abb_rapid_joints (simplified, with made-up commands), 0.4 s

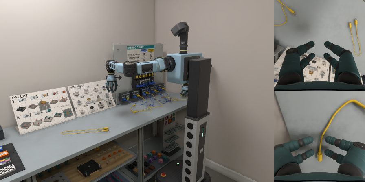R joints 1 79 -35 85 81 -57 -88, 336 -524 6, -3 0 -100, 2 100 0, 24, tips 19 -20 109, 19 20 109, -19 20 109, -19 -20 109. L joints 70 82 -68 98 87 -92 -50, 437 452 251, 1 0 -100, -42 91 0, 24, tips 18 20 131, 19 -20 131, -19 -20 131, -19 20 131. Torso joints 832. Base. Camera -796 1304 626, 71 -66 -25, -68 -73 -2
T_ROB_R: MoveAbsJ [0.7,79.3,-35.2,85.0,80.7,-57.2,-87.7], v10, fine, tool0;
T_ROB_R: g_MoveTo 24.0;
T_ROB_R: Set_thumb [18.6,-20.2,108.8];
T_ROB_R: Set_index [18.6,20.0,109.2];
T_ROB_R: Set_middle [-18.6,20.2,109.1];
T_ROB_R: Set_ring [-18.6,-20.3,109.0];
T_ROB_L: MoveAbsJ [70.2,82.5,-68.0,98.2,87.5,-92.1,-49.7], v10, fine, tool0;
T_ROB_L: g_MoveTo 23.9;
T_ROB_L: Set_thumb [18.4,20.2,131.1];
T_ROB_L: Set_index [18.6,-19.9,131.0];
T_ROB_L: Set_middle [-18.6,-20.1,131.0];
T_ROB_L: Set_ring [-18.6,20.2,131.3];
Set_torso [831.9];
Set_base [0.0,0.0,0.0];

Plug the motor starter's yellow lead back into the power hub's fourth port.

T_ROB_R: MoveAbsJ [1.7,76.3,-35.6,82.6,78.3,-57.1,-88.1], v40, fine, tool0;
T_ROB_R: g_MoveTo 23.9;
T_ROB_R: Set_thumb [18.6,-19.9,108.8];
T_ROB_R: Set_index [18.6,20.1,109.1];
T_ROB_R: Set_middle [-18.6,19.9,109.2];
T_ROB_R: Set_ring [-18.6,-20.3,108.9];
T_ROB_L: MoveAbsJ [70.2,82.4,-68.0,98.2,87.4,-92.2,-49.7], v10, fine, tool0;
T_ROB_L: g_MoveTo 24.7;
T_ROB_L: Set_thumb [18.8,20.4,130.6];
T_ROB_L: Set_index [18.6,-21.1,130.7];
T_ROB_L: Set_middle [-18.6,-20.5,130.5];
T_ROB_L: Set_ring [-18.6,20.7,130.9];
